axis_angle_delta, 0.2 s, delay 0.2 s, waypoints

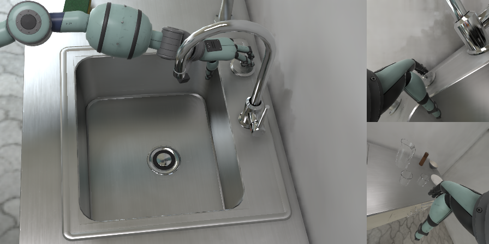R 543 8 1151, 0 0 -100, 100 0 0, 96, tips 15 -12 123, 21 106 124, 4 106 125, -13 107 122. L 562 860 918, 14 37 -92, -60 -71 -38, 96, tips 15 12 123, 24 -105 124, 6 -106 125, -10 -40 66. Camera 945 22 2036, -28 47 -84, 79 61 8

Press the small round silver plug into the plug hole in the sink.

right position: -0.1 0.0 0.0; rotation: -0.03 -1.00 -0.05 0.1
left position: -1.6 -2.0 -0.1; rotation: 0.61 -0.68 0.41 0.3; thumb: 0.0 0.0 0.0; index: -0.1 0.0 0.0; middle: 0.0 0.0 0.0; ring: 0.0 0.0 0.0
